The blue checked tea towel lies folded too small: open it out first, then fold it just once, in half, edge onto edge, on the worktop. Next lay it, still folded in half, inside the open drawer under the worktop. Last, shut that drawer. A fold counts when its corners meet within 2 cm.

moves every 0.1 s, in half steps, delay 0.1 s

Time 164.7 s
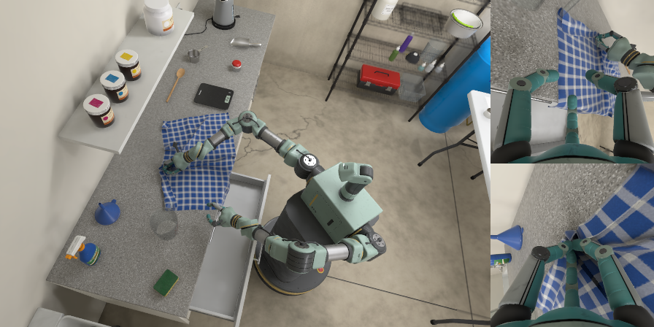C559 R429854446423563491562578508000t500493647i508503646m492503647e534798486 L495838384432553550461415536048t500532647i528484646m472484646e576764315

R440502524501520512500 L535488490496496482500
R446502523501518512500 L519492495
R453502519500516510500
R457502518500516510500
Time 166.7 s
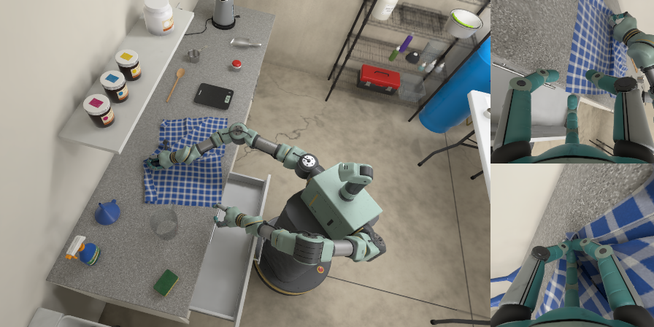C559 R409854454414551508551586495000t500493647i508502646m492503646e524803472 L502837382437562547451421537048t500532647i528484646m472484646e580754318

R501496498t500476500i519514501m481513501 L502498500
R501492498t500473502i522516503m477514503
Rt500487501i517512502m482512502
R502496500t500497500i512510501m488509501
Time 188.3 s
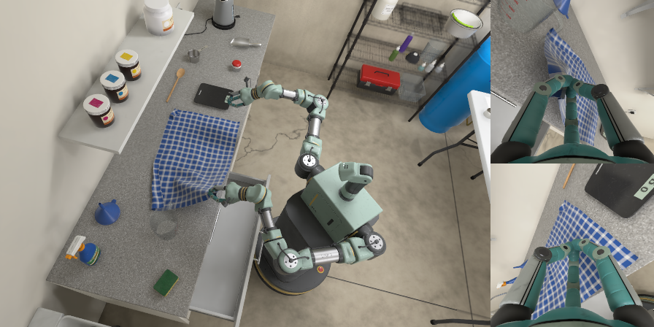C559 R511807529422560516559580488000t500497646i507502648m496506648e625791514 L493807395415545527457410513000t500502646i508498648m495494648e570793315

R511368502503500514500t500512492i479490485m518487485e463516509 L512370497507514521500
R511368502502502516500t500508495i484494490m513491490e457514510 L512368497507514521500
R513368503504502516500t500503497i490497494m508494494e466488506 L512368497507514521500
R513368501504502516500t500501499i493499497m504496497e464472504 L513368495507512521500
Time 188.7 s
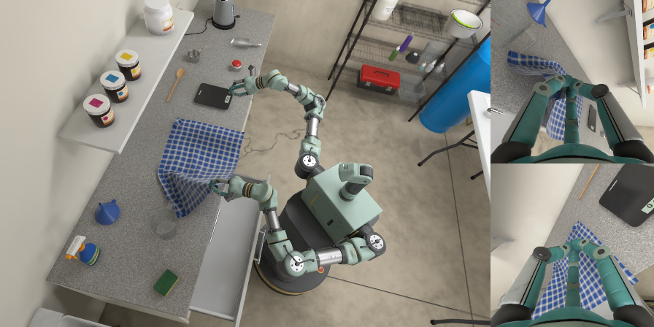C559 R512785530417553517552585489000t500496646i508503648m495506648e622791515 L494785395412533535469406512000t500502646i508498648m495494648e572785311

R515370501503502514500i493499497m505497497e462464503 L514372497508510519500
R514382499503500512500t500501499i493500497m505497497e467468501 L513382495508508517500
R512392499503500512500 L512392497506506515500
R511400502502500510500 L512400499505506513500
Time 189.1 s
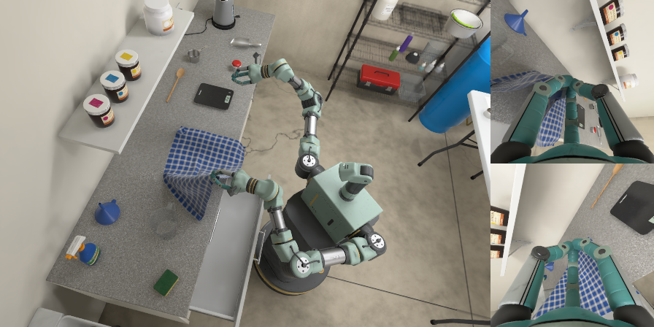C559 R514764530414547519546588490000t500495646i508503648m494505648e617785516 L496764394412522541480402509000t500502646i508498648m495494648e574776309

R512404499502500510500 L512404499505504511500
R512410499502500510500i494499497 L512412497504504509500
R512420497m505498497 L512420497504504507500
R510432500502500508500i494500497 L510434498504502507500
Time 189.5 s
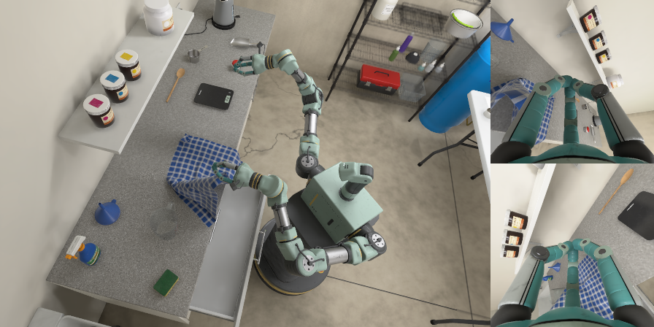C559 R515749530411542519541591491000t500494646i509503648m494505648e615777514 L497749394412516544486401507000t500502646i508497648m496493648e576768309

R508444500t500501499 L508444498503502505500
R506464501 L506464499t500494496i486506492m510511492
Rt500501499 L506480501t500496497i487505493m509510493
Li488504493m509508493
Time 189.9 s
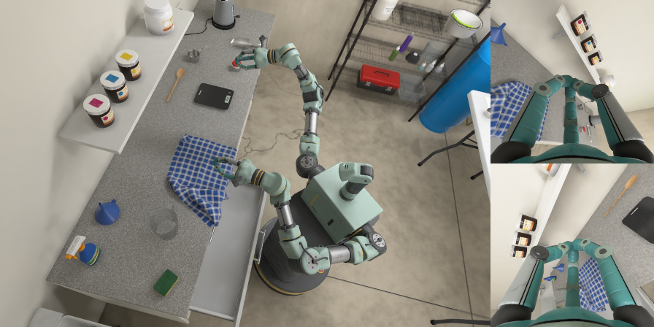C559 R516740530410540519539592492000t500494645i509504648m494506647e614771513 L498740394412513545489401506000t500503647i508497648m495494648e578763310

Lt500494496i487505493m511508492
Lt500496497i490503495m508506494
Lt500499498i493501496m505504496
Rt500501499
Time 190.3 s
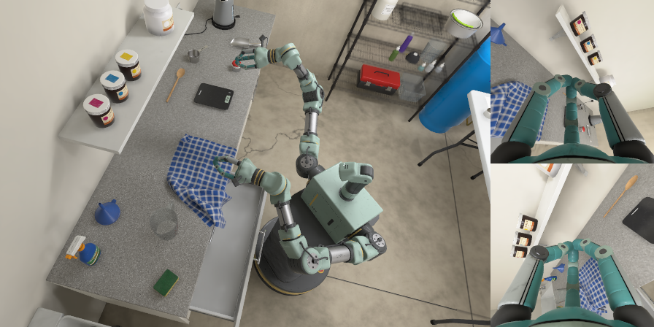C559 R516740530410540519539592492000t500494645i508504648m494505647e614771513 L498740394412513545489401506000t500505646i509497648m494495648e578763310

hold
Li493501497m506503497
hold
hold
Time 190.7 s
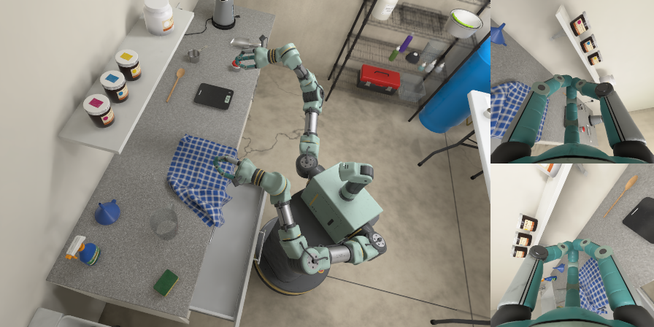C559 R516740530410540519539592492000t500494645i508504647m494505647e614771513 L498740394412513545489401506000t500505646i509497647m494495648e578763310

Li493500497
Lm505503497
hold
Lt500499499
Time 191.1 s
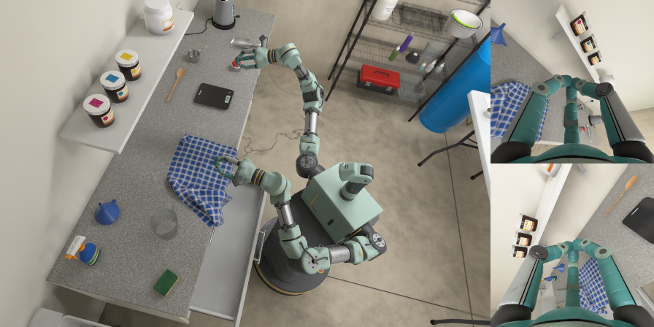C559 R516740530410540519539592492000t500494645i508504647m494505647e614771513 L498740394412513545489401506000t500505645i509497647m494495648e578763310

hold
Li494500497
Lm505502497
hold
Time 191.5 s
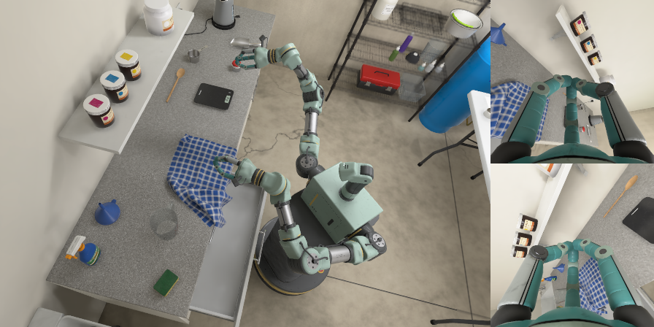C559 R516740530410540519539592492000t500494645i508504647m494505647e614771513 L498740394412513545489401506000t500505645i509497647m494495647e578763310

Li494500498
Lt500499499
hold
hold
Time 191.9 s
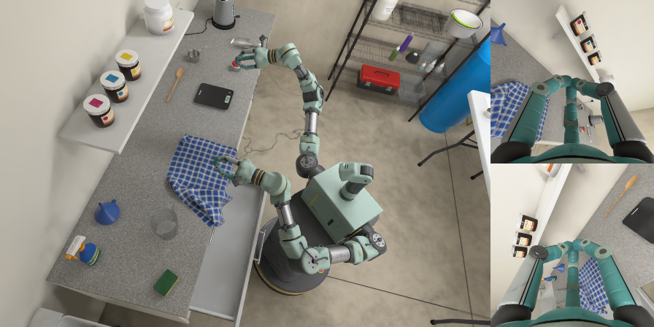C559 R516740530410540519539592492000t500494645i508504647m494505647e614771513 L498740394412513545489401506000t500505645i509496647m494494647e578763310

hold
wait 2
R492514475500496498500
R478534452499490496500t500497500i498502498m501500498
R462556425501484494500t500488501i507507500m492505500
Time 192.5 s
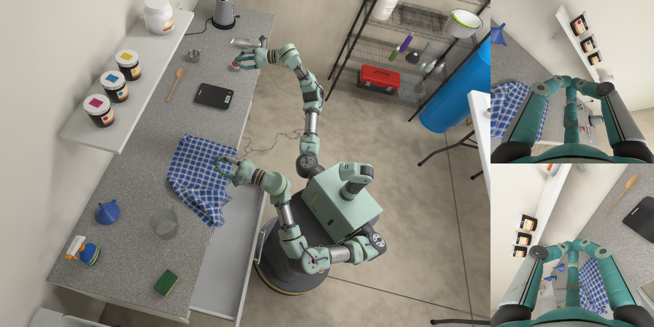C559 R515741529410540519539592492000t500494645i508504647m494505647e614771513 L498740394412513545489401506000t500506645i508496647m494494647e578763310

R455568412500480492500t500481501i514510500m485509500
R451574405500478490500t500484501
R450574403500478490500m491505500
R450574403500478490500t500498500i503501500m496501500
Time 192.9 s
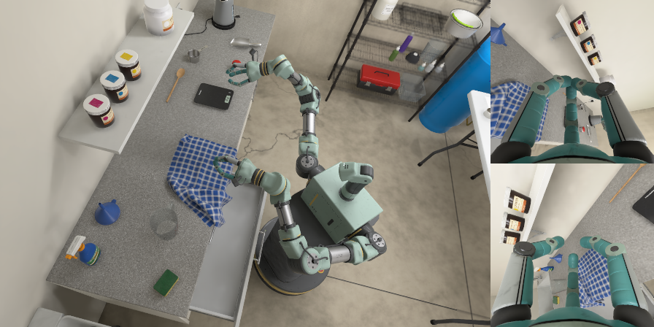C559 R507753514411544509544590497031t500476646i520513647m481513647e611775515 L498740394412513545489401506000t500506645i508496647m494494647e578763310

R450574401500478490500
R452576400499476488500t500501500m500499500
R453576398500476490500i499499500
R457574397500478490500t500501501
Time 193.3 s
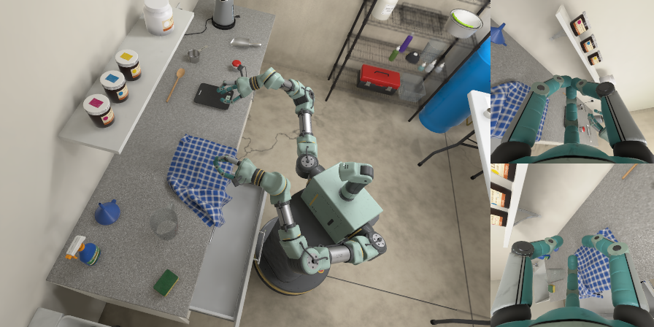C559 R498766497413550498550587503034t500475646i522513647m479513647e604779516 L498740394412513545489401506000t500506645i508496647m494494647e578763310

R461572394500478492500
R467572393500478492500m500499500
R472572389500478492500t500501500i499499500m501499500
R477570386502478491500e437516494
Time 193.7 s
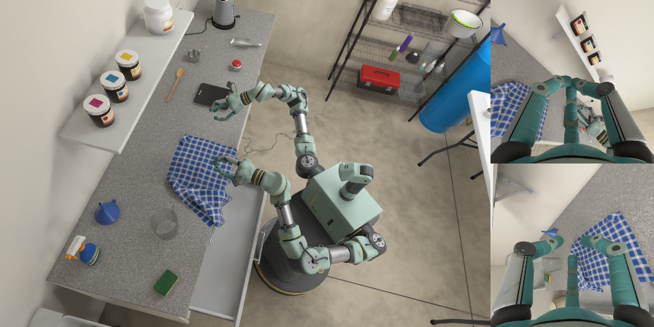C559 R491779480417554487553584509032t500476647i521513647m479512647e596781516 L498740394412513545489401506000t500506645i508496647m494494647e578763310

R479570386502478491500e432514491
R481568385502478491500e428520490
R482570387502478491500
R482568387503478493500
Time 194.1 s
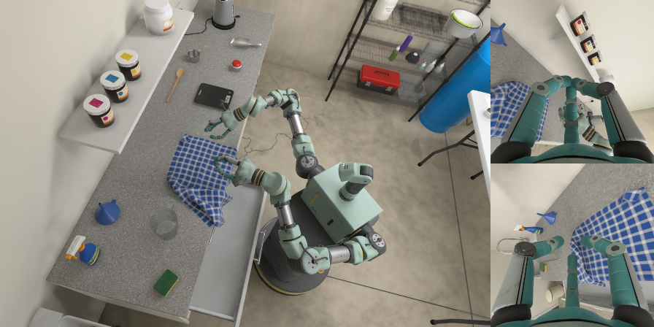C559 R487792460422558477556581517030t500477647i520512647m480512647e585783515 L498740394412513545489401506000t500506645i508496647m494494647e578763310

R482570387503478493500
R483568385503478493500
R489570383503478493500
R495570384503480493500
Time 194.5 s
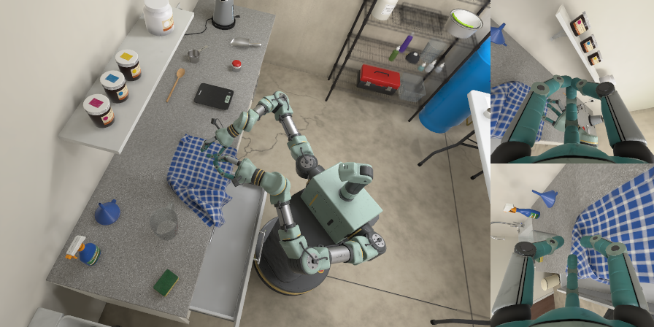C559 R483804441428562469557578526030t500477647i520512647m480512647e572786511 L498740394412513545489401506000t500506645i508496647m494494647e578763310

R504570386503480493500
R514572386503480493500
R523570388503482493500
R531570388504482493500 Lt500499499
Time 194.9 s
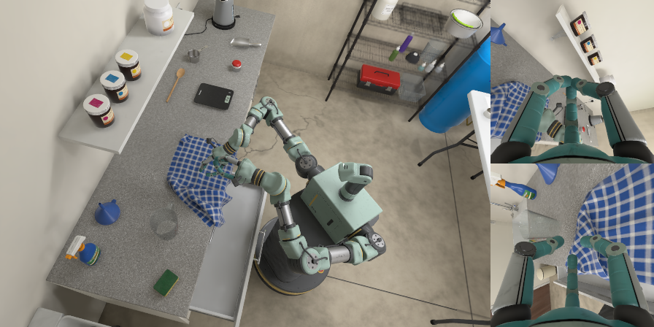C559 R484818420436566461556575534030t500477647i520512647m480512647e554792503 L498740394412513545489401506000t500506645i508496647m494494647e578763310

R536568391504484493500
R538564399505484495500
R534558410503486495500
R531548423503488495500
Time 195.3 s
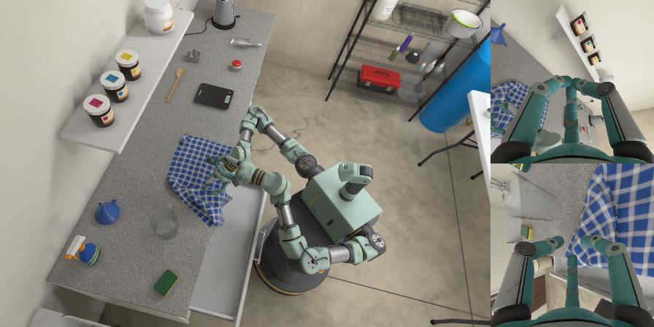C559 R489828404441569458556572541030t500477647i520512647m480512647e544798496 L498740394412513545489401506000t500506645i508496647m494495647e578763310

R526538434
R519524457501494498500e470518468
hold
R505500495
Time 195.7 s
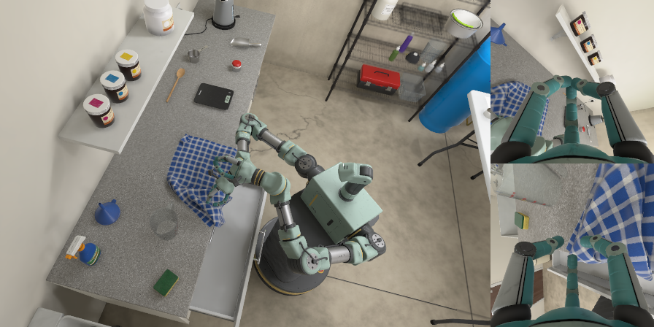C559 R493835394445571456555571544030t500477647i520512647m480512647e536804488 L498740394412513545489401506000t500506645i508496647m494495647e578763311

hold
hold
hold
R500516492
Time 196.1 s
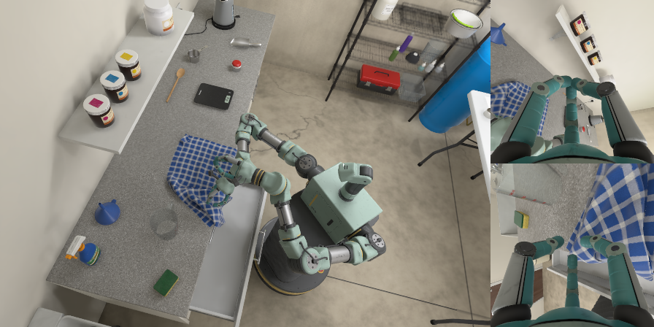C559 R493835394445571456555571544030t500477647i520512647m480512647e536804488 L498740395412513545489401506000t500506645i508496647m494495647e578763311

R499534486
R499552480
R499556478
R499556478
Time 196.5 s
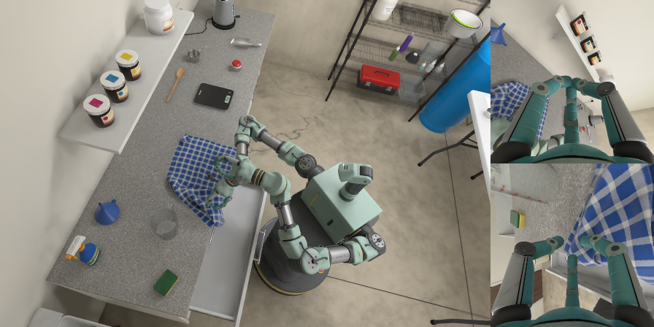C559 R492841392445571456555571544030t500477647i520512647m480512647e535806487 L498740394412513545489401506000t500506645i508496647m494495647e578763311

R499554480
R501544485
R502534491
R501524496
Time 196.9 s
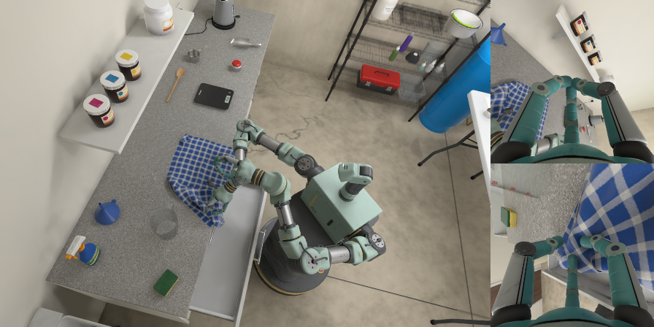C559 R492851388445571456555571544030t500477647i520512647m480512647e534811484 L498740394412513545489401506000t500506645i508496647m494495647e578763311

R500520500
R481512508500504500500
R458506520500508500500
R437502527500512502500i501501500
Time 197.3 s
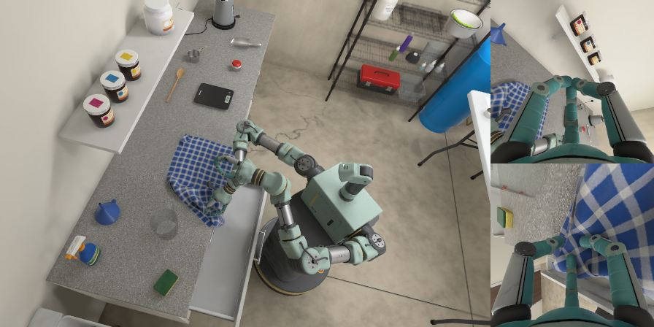C559 R489854389444571456556571543028t500477647i519510647m480509646e534812484 L499740394412513545489401506000t500506645i508496647m494495647e578763311

R427502532500514502500
R425500532500514502500m500504501
R426500534500514502500m500505501
R428500533500514502500i503502501
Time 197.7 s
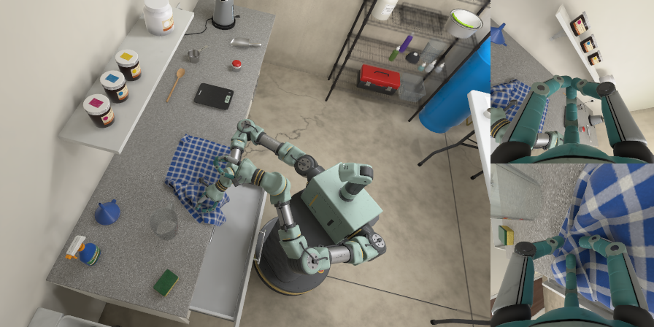C559 R478854394441570460558571539028t500477647i518510646m480509646e534812484 L498740394412513545489401506000t500506645i508496647m494495647e578763311

R428500533500514502500i503503501m499506501 Li494501498
R426500534500514502500
R426502534500514502500m500506501
R426502534500514502500m500506501
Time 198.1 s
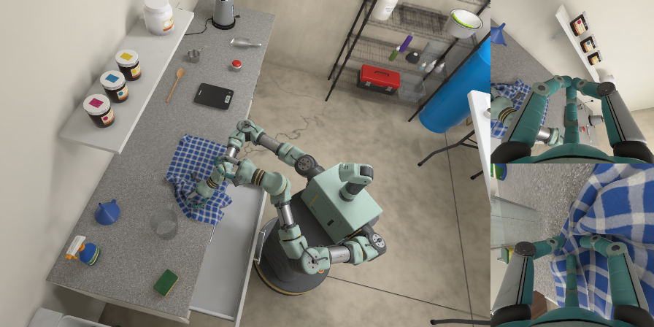C559 R466853399438570464561572535029t500477647i519511646m480510646e534812484 L498740394412513545489401506000t500506645i508496647m494495647e578763311

R425502532500514502500i503502501m500507501
R426502534500514502500
R426502534500514502500m500507502
R426502534500514502500
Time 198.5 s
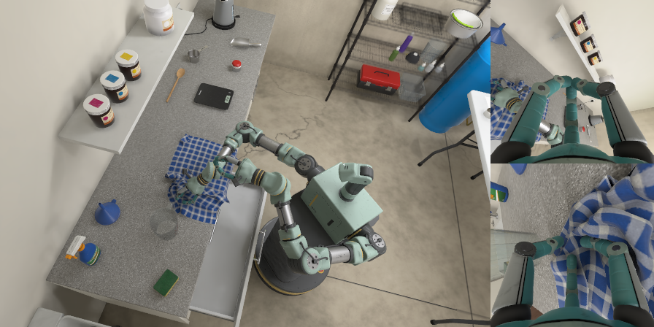C559 R454853405435569469562572529030t500477647i520512646m480511646e532812482 L498740394412513545489401506000t500506645i508496647m494495647e578763311

R427502532500514502500
R435504530500512502500
R442504526500510502500i502501501m499507501
R454504523500510502500
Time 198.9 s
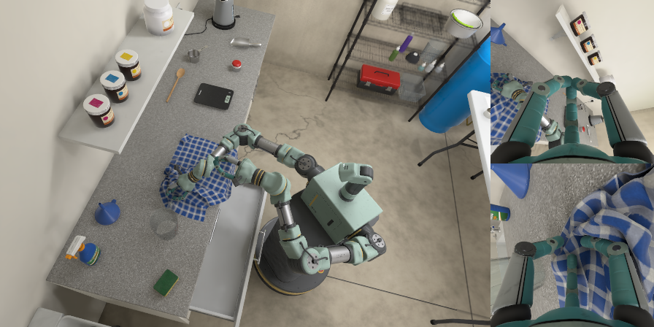C559 R442853410432568473564573524030t500477647i521512646m481511647e530814478 L498740394412513545489401506000t500506645i508496647m494495647e578763311

R463500519
R481480515502506501500m499507502
R499458513i501501501
R513438511i500501501
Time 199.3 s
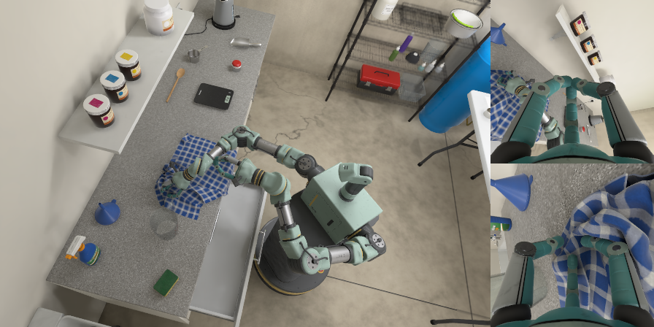C559 R436852413431568476565573522032t500477647i522512647m480514647e528814476 L498740394412513545489401506000t500506645i508496647m494495647e578763311

R521426509i499499500m500501500
R524422507i498499499m500496499
R522426505m500495499
R515448505m500496499
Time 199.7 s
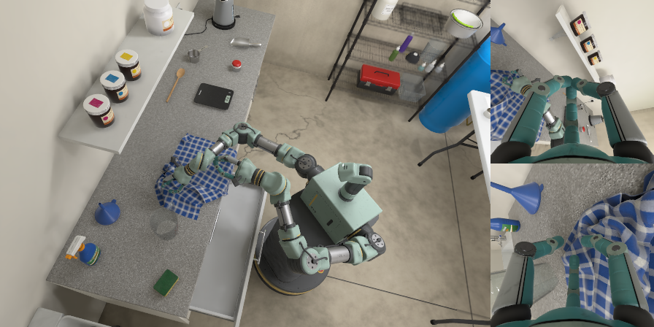C559 R439841415430568477564573522032t500477647i521512647m480515648e529810478 L498740394412513545489401506000t500506645i508496647m494495647e578763311

R509472502
Lm505503497
Rm500499500
hold
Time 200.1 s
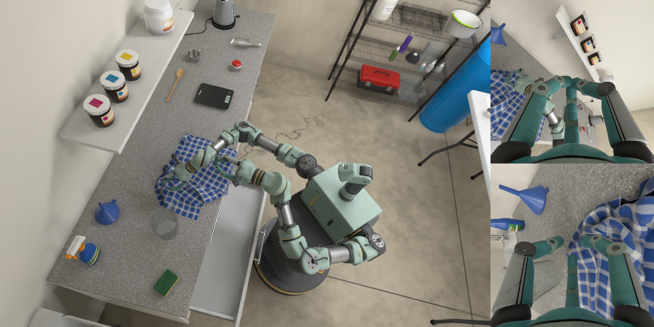C559 R440837415431568477564573522031t500477647i520512647m480512647e529808479 L498740394412513545489401506000t500506645i508496647m494495647e578763311

R504496499
hold
hold
hold
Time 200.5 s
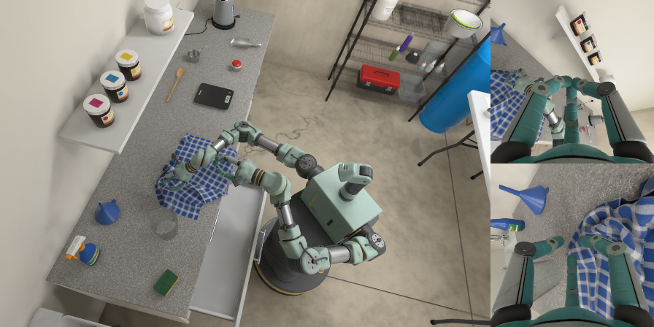C559 R440837415431568477564573522031t500477647i520512647m480512647e529808479 L498740394412513545489401506000t500506645i508496647m494495647e578763311

hold
hold
R529492520500502498500t500499500i502501500m499501500
R555488542501506498500t500491500i508504500m493504500 Lt500503501i499498499m500500499
R586482568501508496500 Lt500518502i512491501m487492501
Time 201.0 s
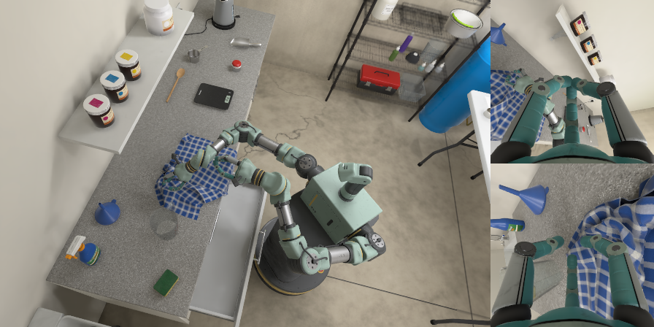C559 R440837415431568477565573522031t500476647i520512647m480512647e530808480 L498740394412513545489401506000t500506645i508496647m494495647e578763311

R603480580501510496500t500494500 L506502499t500525501i524484500m475485501
R611480589501510494500 L501526496498500499500t500528500i525485500m475485500
R614482590503512493500 L494556491497500495500i517491499m483491499e486544491
R611482589503512493500 L485584487496500491500t500508500i507497499m493496499e481558490
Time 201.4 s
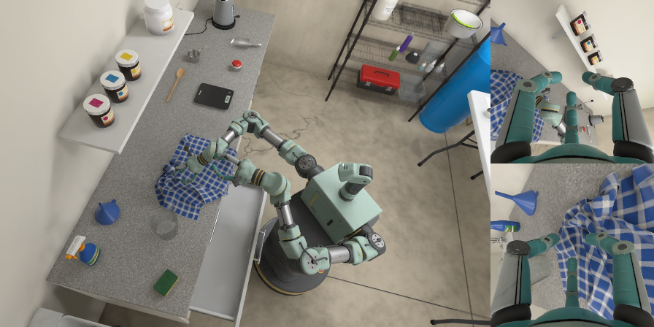C559 R455834428431570481567572519047t500468647i528516647m473515647e541801493 L498741394412513545489401506046t500531646i526483648m474483648e578763310

R611484589503512493500 L482598486496500491500m498499500e483560488
R613494588500512492500 L482604486495500489500e487556487
R614504590500514492500 L485604487493500489500t500499500m500501500e489560486
R613518588500514492500e618446546 L487604487495500489500i499501500
